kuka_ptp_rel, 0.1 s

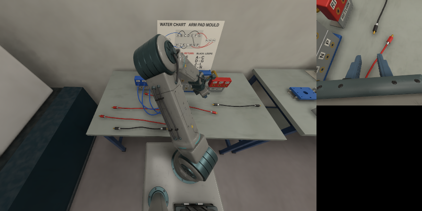R joints -45 39 -66 127 20 16 43, 487 -173 971, 20 -54 -82, -94 -34 -1, 34. Torso joints 538. Base. Head 0 55. Camera -5 149 1538, 57 0 -82, 0 -100 0

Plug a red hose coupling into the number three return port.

PTP_REL {A1 1.61, A2 1.95, A3 0.04, A4 -0.53, A5 1.35, A6 1.26, A7 1.92}
